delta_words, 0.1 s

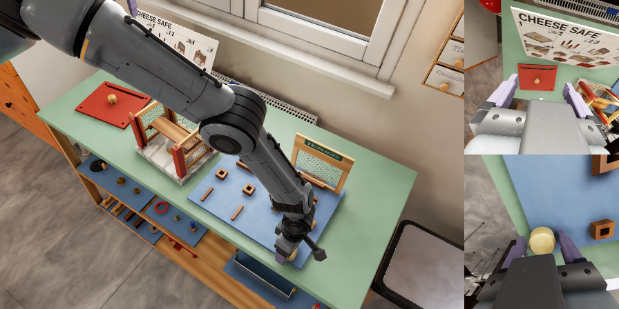R 157 944 392, 0 100 0, 64 0 77, 66. L -393 639 1173, 0 100 0, 84 0 -55, 94. Base. Camera 978, 0 79 62, 100 0 0

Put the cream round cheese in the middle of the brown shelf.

R right 0 close 2 L right 0 B500500500
